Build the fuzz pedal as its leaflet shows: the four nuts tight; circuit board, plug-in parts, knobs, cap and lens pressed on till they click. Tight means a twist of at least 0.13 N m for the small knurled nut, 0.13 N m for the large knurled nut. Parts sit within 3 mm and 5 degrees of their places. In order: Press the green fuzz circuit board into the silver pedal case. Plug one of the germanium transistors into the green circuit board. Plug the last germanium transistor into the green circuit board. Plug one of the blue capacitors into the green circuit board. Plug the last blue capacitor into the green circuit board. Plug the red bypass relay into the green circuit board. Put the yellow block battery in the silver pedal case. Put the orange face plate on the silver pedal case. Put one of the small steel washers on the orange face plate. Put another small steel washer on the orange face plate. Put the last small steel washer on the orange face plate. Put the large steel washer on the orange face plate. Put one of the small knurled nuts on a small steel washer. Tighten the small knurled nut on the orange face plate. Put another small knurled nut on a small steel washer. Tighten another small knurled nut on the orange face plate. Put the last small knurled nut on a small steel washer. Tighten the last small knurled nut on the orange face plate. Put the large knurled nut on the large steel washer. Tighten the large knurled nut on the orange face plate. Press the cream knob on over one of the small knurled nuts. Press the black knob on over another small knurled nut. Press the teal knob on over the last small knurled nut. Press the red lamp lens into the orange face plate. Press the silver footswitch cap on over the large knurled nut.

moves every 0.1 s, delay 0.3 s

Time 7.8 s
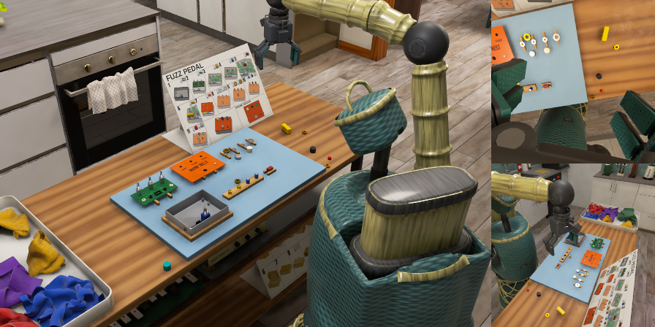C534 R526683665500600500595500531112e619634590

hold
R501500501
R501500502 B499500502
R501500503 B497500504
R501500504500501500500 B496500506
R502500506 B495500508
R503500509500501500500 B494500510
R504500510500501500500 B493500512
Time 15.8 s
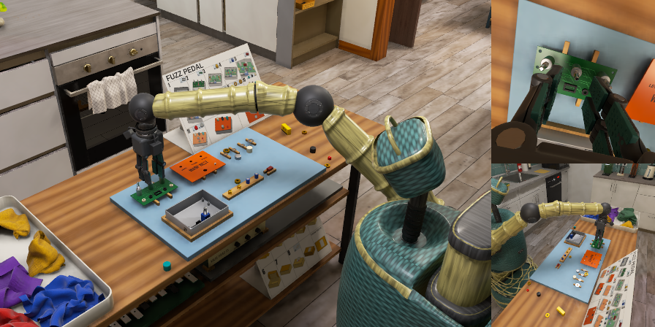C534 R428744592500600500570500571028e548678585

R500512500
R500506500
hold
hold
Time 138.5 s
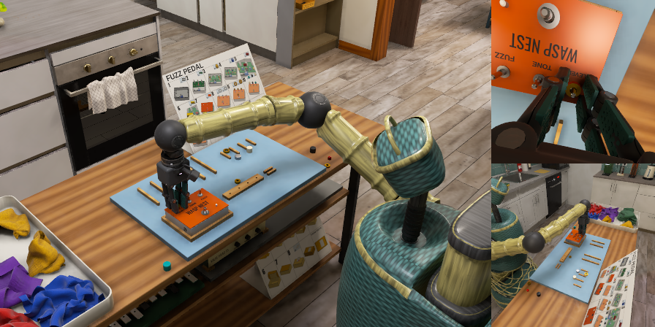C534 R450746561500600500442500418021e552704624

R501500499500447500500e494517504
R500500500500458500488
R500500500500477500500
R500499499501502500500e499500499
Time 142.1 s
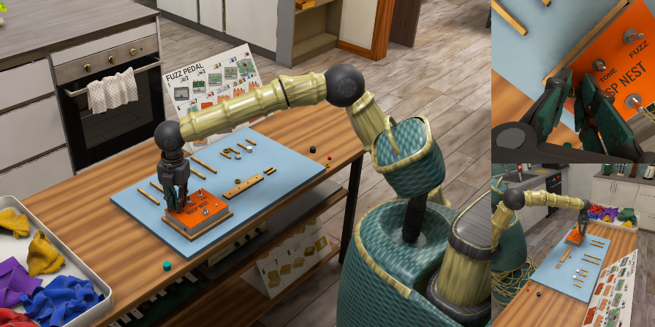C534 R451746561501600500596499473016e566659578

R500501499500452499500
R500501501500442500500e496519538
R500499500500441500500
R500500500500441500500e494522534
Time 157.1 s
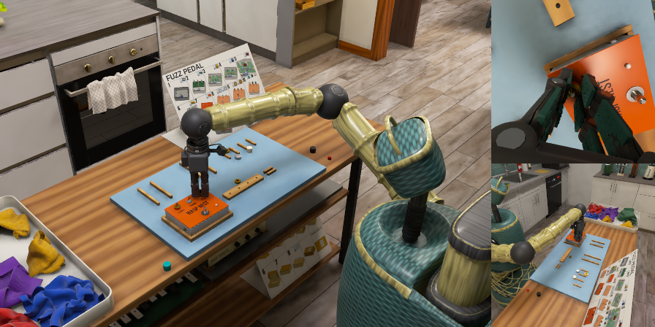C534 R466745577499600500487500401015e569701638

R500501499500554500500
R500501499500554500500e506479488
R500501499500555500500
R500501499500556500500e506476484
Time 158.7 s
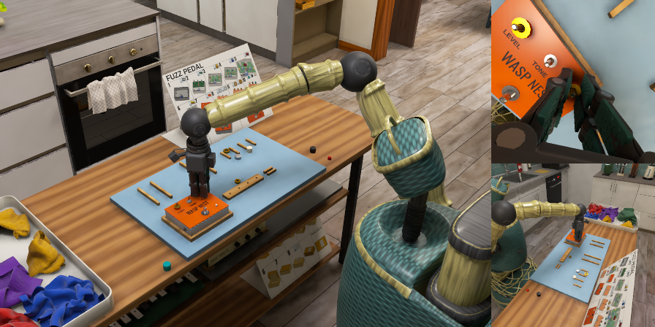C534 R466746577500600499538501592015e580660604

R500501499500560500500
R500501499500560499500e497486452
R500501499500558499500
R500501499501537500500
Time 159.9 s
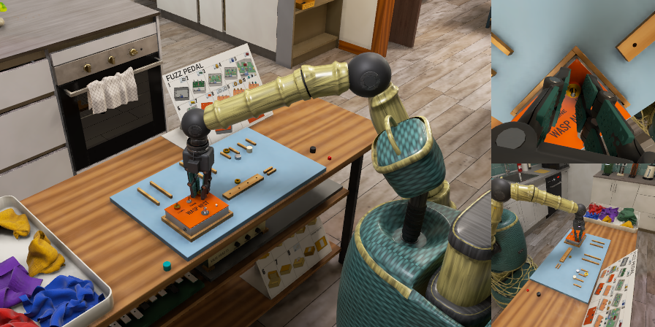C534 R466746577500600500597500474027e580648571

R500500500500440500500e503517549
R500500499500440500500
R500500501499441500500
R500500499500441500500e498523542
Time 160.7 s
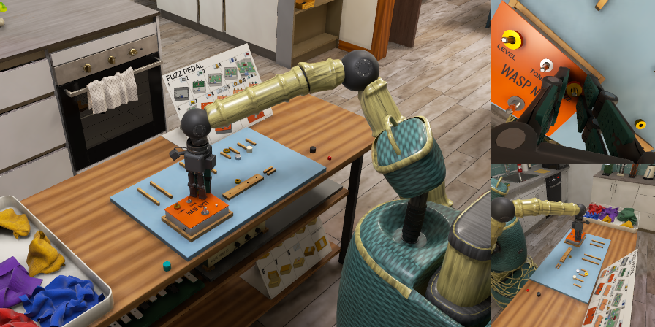C534 R467746577500600500513500599022e580663608

R500500500500443499500
R500501500500443499500e493527525
R500500499500443500500
R500500500500443500500e493527521
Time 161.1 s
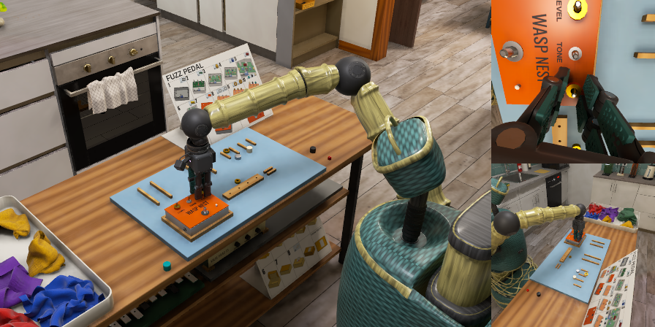C534 R466746577500600500433500574022e578674621

R500500500500444500500
R500501499500444500500e492526517
R500500499500445500500
R500501500500446500500e492524513
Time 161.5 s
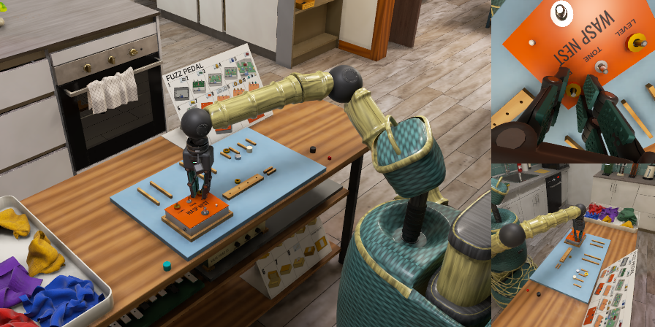C534 R467746577500600500400500509022e575682628

R500500500500446499500
R500501500500446499500e492523510
R500500499500446500500
R500501499500446500500e493522509
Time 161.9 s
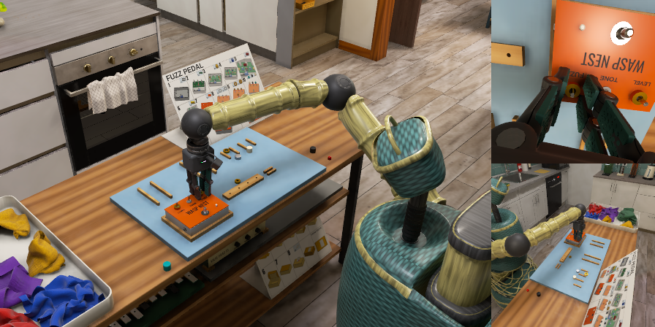C534 R466746577500600500433500426022e571695635

R500500500500446500500
R500501500500449500487e492520506
R500500500500466500500
R500500500500488500500
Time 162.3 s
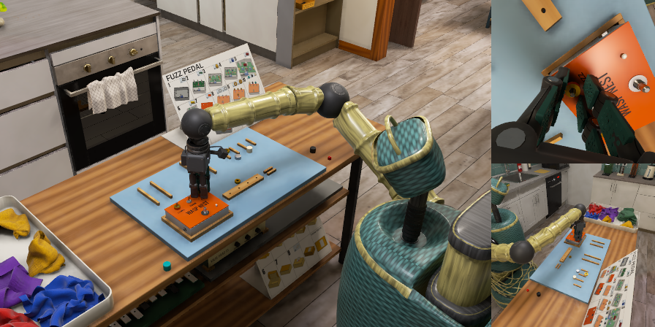C534 R466746577500600500508500400022e568704639

R500500499500517500500
R500500499500541500500e504486495
R500500499500553500500
R500500499500555500500e506480492
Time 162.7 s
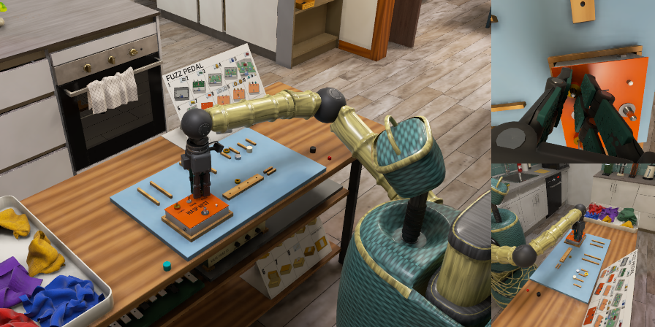C534 R466746577500600500527500404015e568706640

R500500499500555500500
R500500499500555500500e506479490
R500500499500555500500
R500500499500554500500e506478488
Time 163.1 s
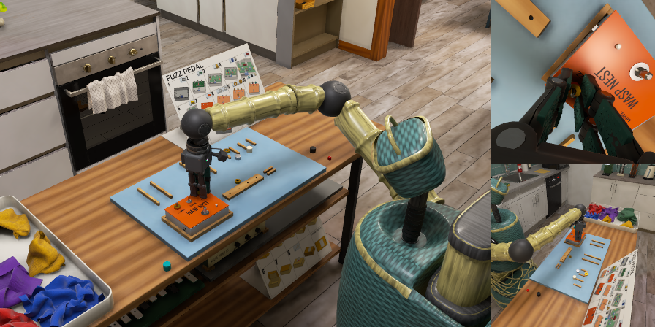C534 R466746577500600500450500413015e571697637

R500500499500555500500
R500500499500555500500e506477485
R500500499500554499500
R500500499500555499500e506476482
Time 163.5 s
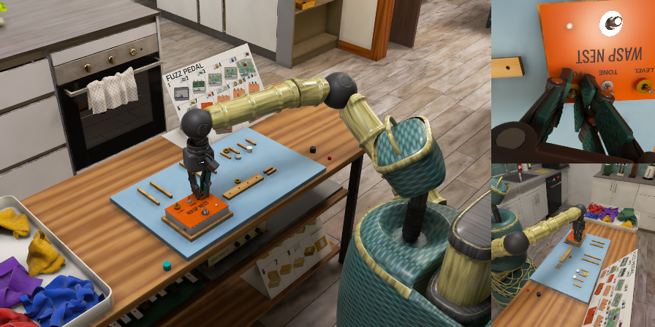C534 R466746577499600500403499477015e574688632

R500500499501556500500
R500500499501557500500e506475478
R500500499500557500500
R500500499500558500500e506474474
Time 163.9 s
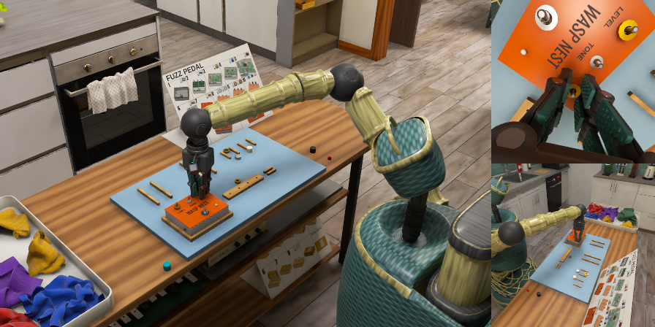C534 R466746577500600500417500556015e577677624

R500500499501559500500
R500500499500560499500e504474467
R500500499500560500500
R500500499501559500500e503477462
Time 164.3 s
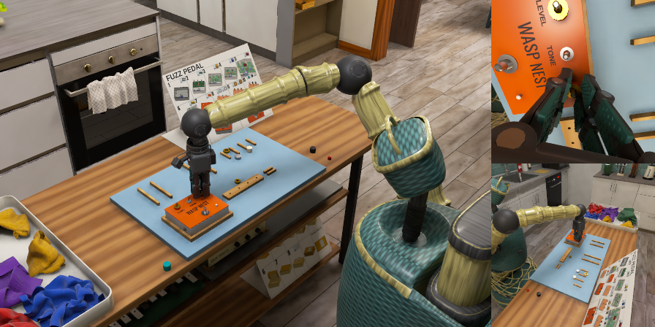C534 R466746577500600500490500599015e579666613

R500500499501559499500
R500500499500560499500
R500500499501560500500e499481454
R500500499501560500500
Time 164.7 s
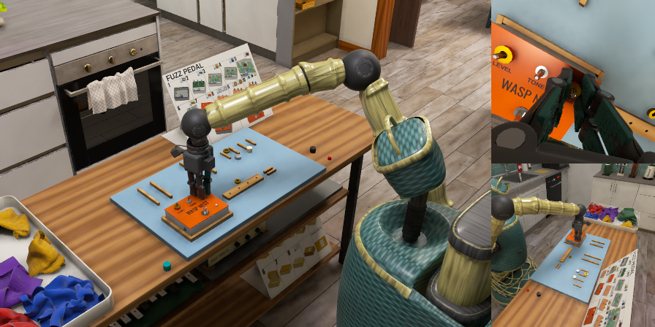C534 R466746577500600500571500571015e581656597

R500500499501559500500
R500499499501542500500e497491464
R500499499501518500500
hold
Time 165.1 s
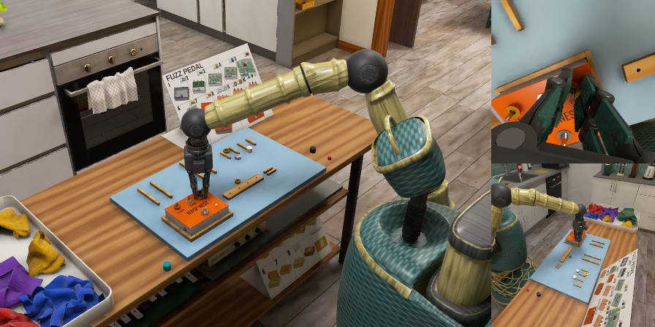C534 R466746577500600499599500489015e580649576

hold
R500499499500498500514
R500499499500494500506
R500499499500474500500
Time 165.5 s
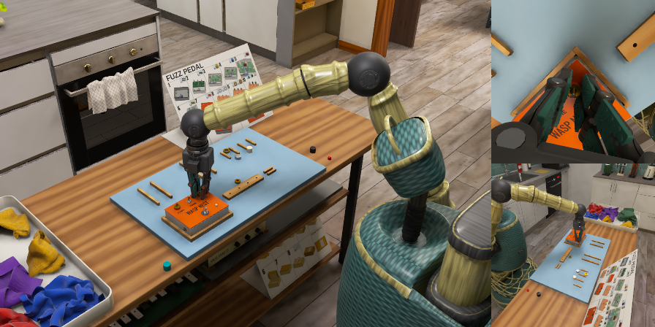C534 R466746577500600500596500473015e580648573

R500500500500452500500e503510541
R501501501500441500500
R500501501500440500500e501518549
R500499499500441499500
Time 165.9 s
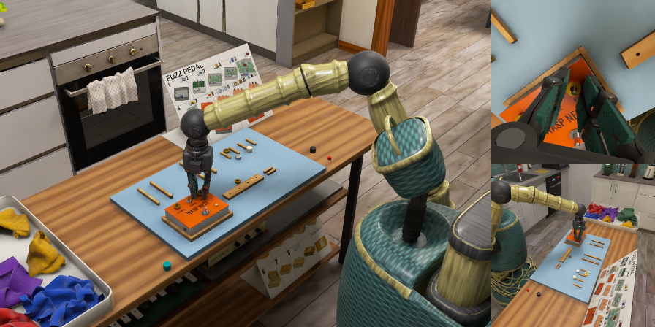C534 R466746576500600500600500510021e580650581

R499500501500441499500e498523544
R500500500500441500500
R500500500499441500500
R500500499500440500500e496526536
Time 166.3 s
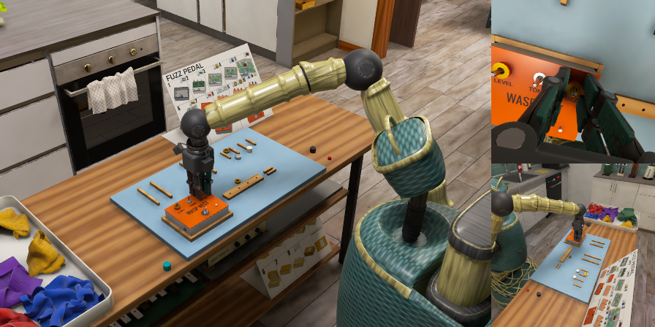C534 R466746577500600501564499577021e581656596

R500501500500441500500
R500501500500441499500e494528530
R500500500500443500500
R500501500500444500500e493526524
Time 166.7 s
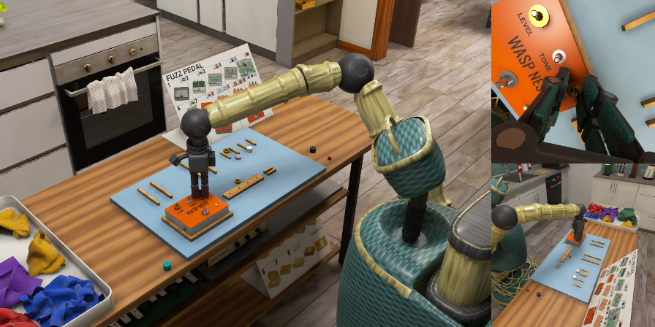C534 R466746577500600500469500595021e579669616

R501500499500443500500
R500500500500443500500e492527520
R500500499500443500500
R499501500500444499500e491527516
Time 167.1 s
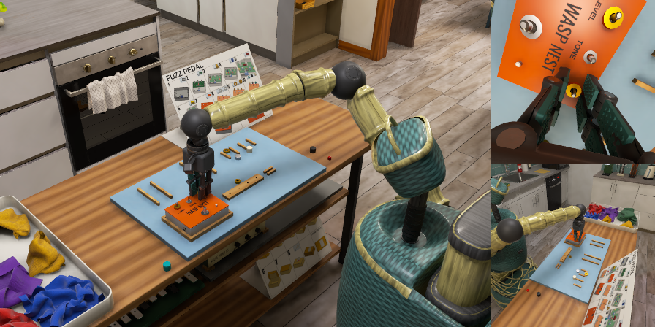C534 R467746577500600500408500539021e576680627

R500500500500446499500
R500501500500446500500e493522512
R500500500500446500500e493523512
R500500500500446500500
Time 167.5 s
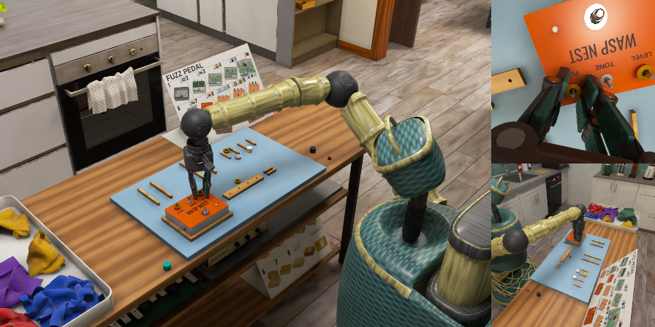C534 R466746577500600500409500458021e573691633

R500501500500446500500e493522509
R500500499500446500500
R500501499500445500500e492521507
R500500499500448500488e492520506
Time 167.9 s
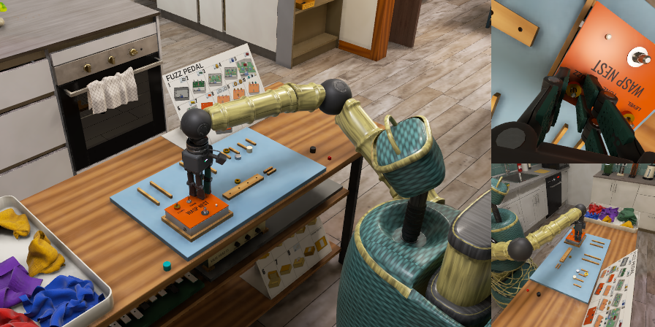C534 R466746577500600500467500406021e570700638

R500500500500466500500
R500500500
R500500499500517500500e501495498
R500500499500541500500
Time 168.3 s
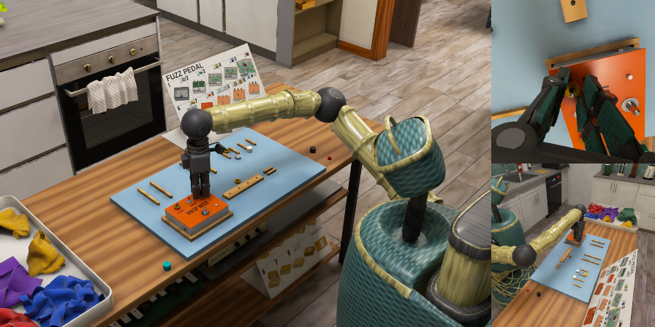C534 R466746577500600500532500405017e567707640

R500500499500553500500e505481493
R500500499500555500500
R500500500500555500500e506479491
R500500500500554500500
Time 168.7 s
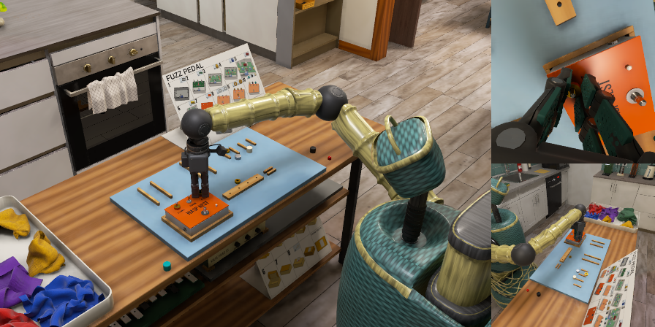C534 R466746577500600500489500401016e569703639

R500500500500554500500e506479490
R500500500501555499500
R500500500500555499500e506477487
R500500500501555500500e507478486
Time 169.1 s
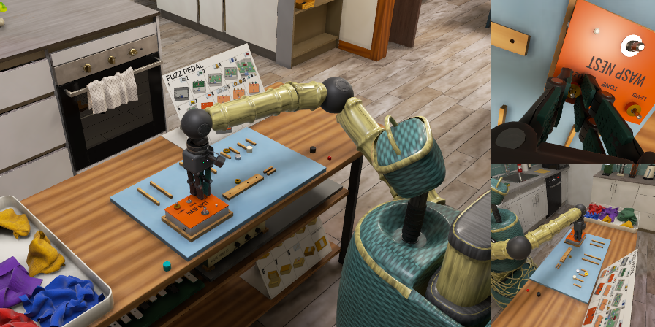C534 R466746577499600500420499440016e572694635

R501500500501555500500
R501500500500555500500e507475482
R501500500500556500500e506475481
R501500500500557500500
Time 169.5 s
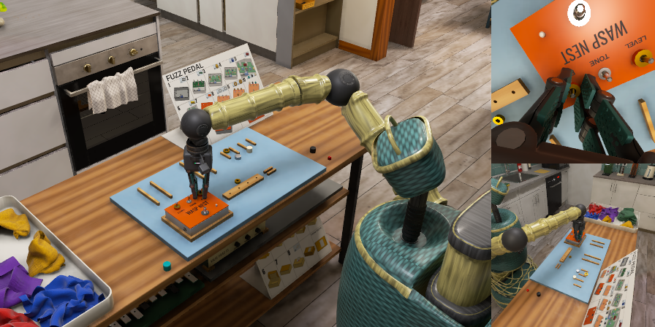C534 R466746577500600500402500518015e575684629

R501500499501557499500e505474476
R501500499501558499500
R500500500500559500500e505474470
R500500500500560500500e505474468
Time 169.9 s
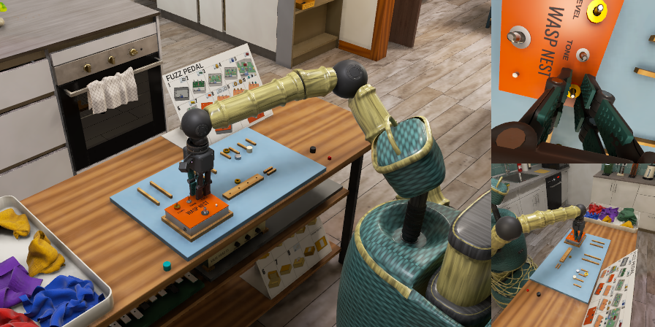C534 R466746577499600500439500579016e577675622

R500499500500561500500e504475465
R500499499501560500500
R500500499501560500500e501477459
R500499499501560499500
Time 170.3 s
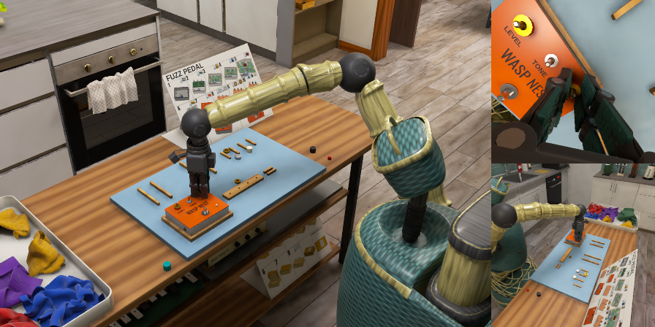C534 R466746577500600499534501594016e580662607

R500499499500560499500e499481456
R500499499500560500500
R500499499501558500500e498485452
R500499499501542500500
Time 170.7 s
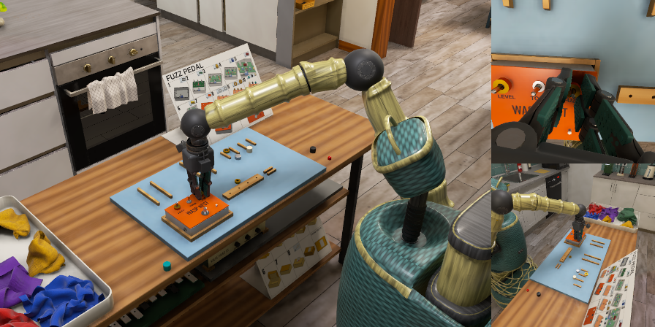C534 R466746577500600499595500532016e581653589

R500499499501519500500
hold
hold
hold
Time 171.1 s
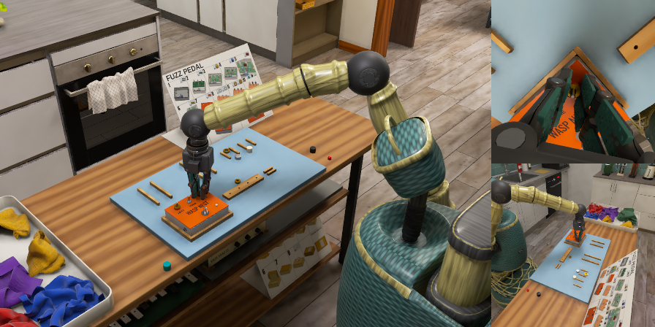C534 R466746577500600500596500473016e580648574

R500499500500498500515
R500499499500494500506
R500499499500474500500
R500500500500452500500e503511540
R500501502500442500500
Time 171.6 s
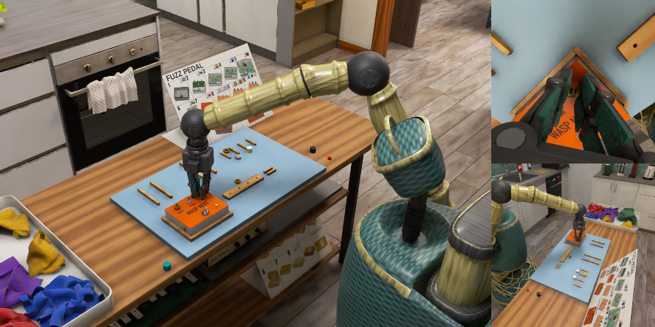C534 R466746577500600500597500477024e580649575

R501501501500441500500e501518548
R500500499500441500500
R500500500500441500500e498523543
R500500500500440499500
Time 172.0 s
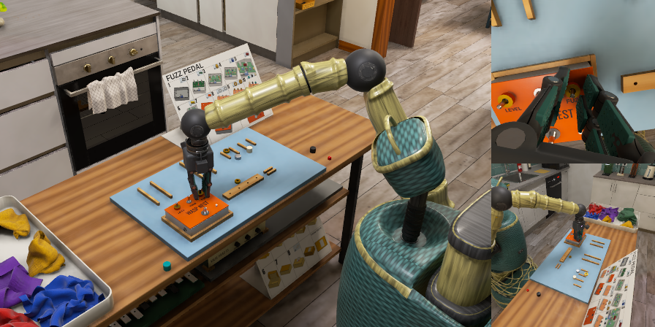C534 R466746577500600500591500543022e581652588

R500500500500440499500e496526538
R500500500500441500500
R500501500499441500500e495527532
R500501499500441500500
